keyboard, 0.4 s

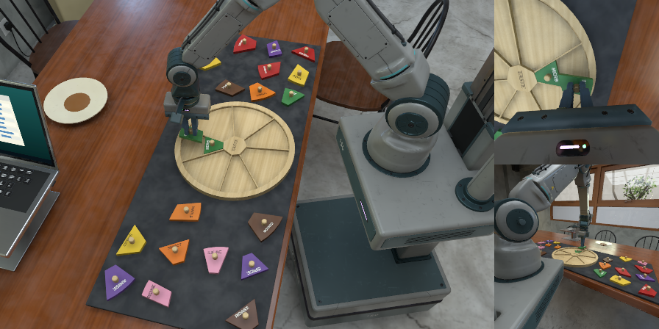R -161 864 710, -4 100 -1, -100 -4 7, 11. Base. Camera 1661, -1 82 57, 100 1 0

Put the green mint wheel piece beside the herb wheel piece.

> d5 f17 j3 x11
